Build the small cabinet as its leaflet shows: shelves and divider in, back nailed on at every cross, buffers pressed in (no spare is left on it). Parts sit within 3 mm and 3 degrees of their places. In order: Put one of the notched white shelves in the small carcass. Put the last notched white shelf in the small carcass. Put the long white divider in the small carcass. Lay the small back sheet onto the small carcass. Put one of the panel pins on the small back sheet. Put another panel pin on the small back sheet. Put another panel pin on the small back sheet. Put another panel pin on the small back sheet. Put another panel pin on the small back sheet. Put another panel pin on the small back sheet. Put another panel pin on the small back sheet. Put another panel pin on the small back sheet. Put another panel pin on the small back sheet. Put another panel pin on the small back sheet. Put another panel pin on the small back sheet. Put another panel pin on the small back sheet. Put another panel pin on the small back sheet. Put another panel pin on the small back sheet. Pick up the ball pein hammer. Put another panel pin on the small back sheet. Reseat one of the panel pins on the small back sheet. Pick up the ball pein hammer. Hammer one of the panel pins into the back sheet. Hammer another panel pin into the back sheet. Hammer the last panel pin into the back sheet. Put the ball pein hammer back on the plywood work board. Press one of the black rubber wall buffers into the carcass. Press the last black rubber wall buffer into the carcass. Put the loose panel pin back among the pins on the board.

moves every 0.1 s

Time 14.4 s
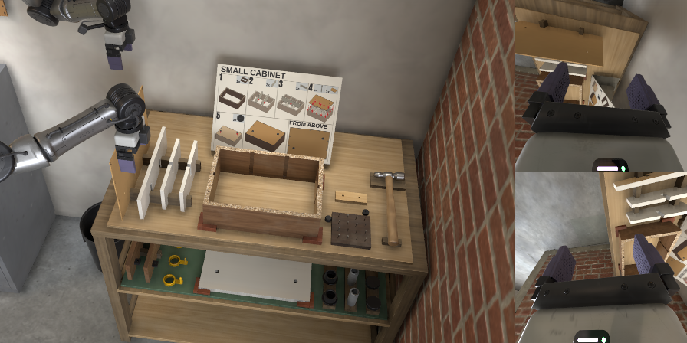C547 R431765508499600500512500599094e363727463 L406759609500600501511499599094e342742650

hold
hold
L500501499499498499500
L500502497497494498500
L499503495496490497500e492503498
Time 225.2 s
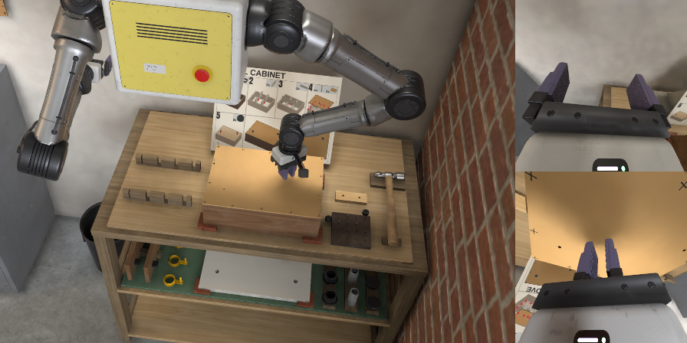C547 R538812542500600499414500450016e606721532 L386758606507522597599508491094e385739480

R540500487500518499500
R540500487500518499500
R539500487500518500500
R539500488500517500500
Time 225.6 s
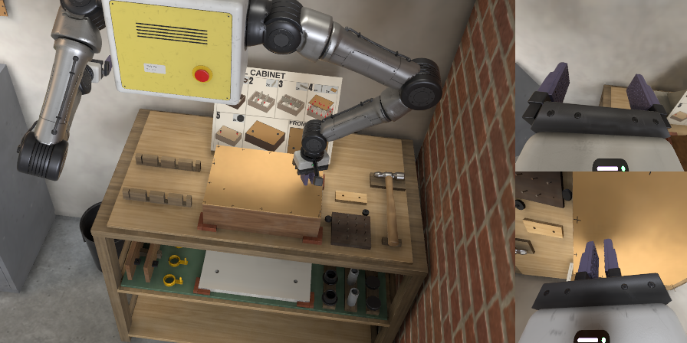C547 R555813537500600499404500473013e611708527 L386758606507522597599508491094e385739480

R539500488500518500500
R539500488500518500500
R539501487500517500500
R537505488500516500500
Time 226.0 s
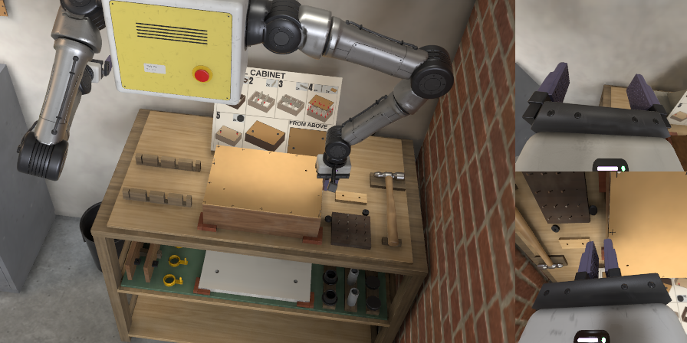C547 R571813532500600499400500498013e614697525 L386758606507522597599508491094e385739480

R534512489500513500500
R524527493500508500500
R513541496e493531502
R503548498
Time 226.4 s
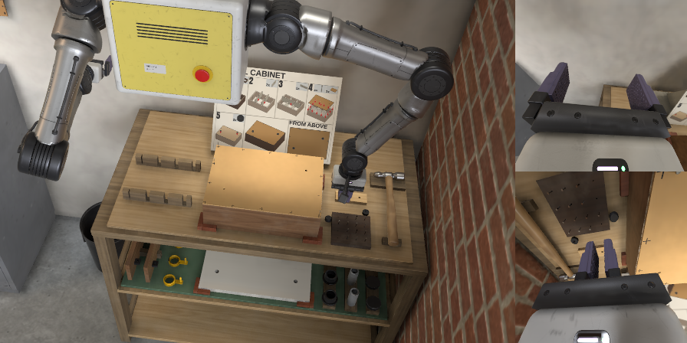C547 R581823528500600499401500511013e613701525 L386758606507522597599508491094e385739480

R500547500
R500538499
R500527500
R500514500
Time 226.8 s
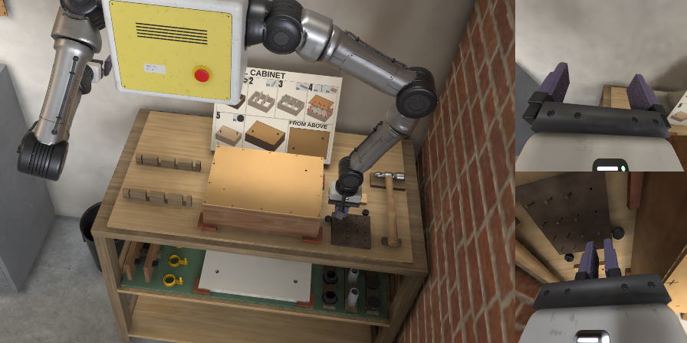C547 R581839528500600499401500511013e608715525 L386758606507522597599508491094e385739480

R500505500500500500504
hold
hold
hold
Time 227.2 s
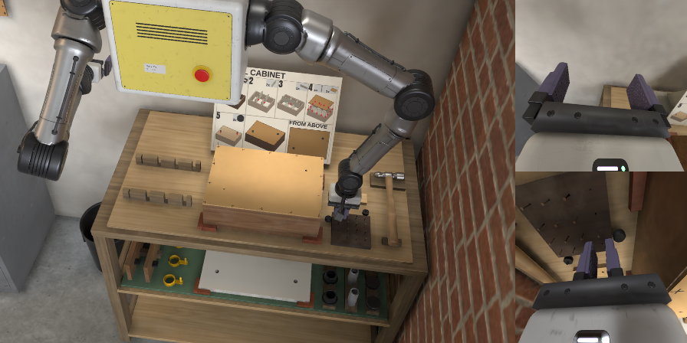C547 R581840528500600499401500511017e608716525 L386758606507522597599508491094e385739480

R500500500500500500497
hold
hold
hold
hold
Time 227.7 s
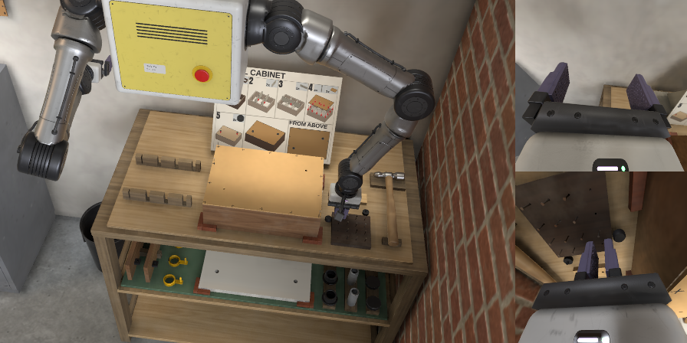C547 R581840528500600499401500511014e608716525 L386758606507522597599508491094e385739480

R501505501
R502510502500500500496
R501514501
R501514500
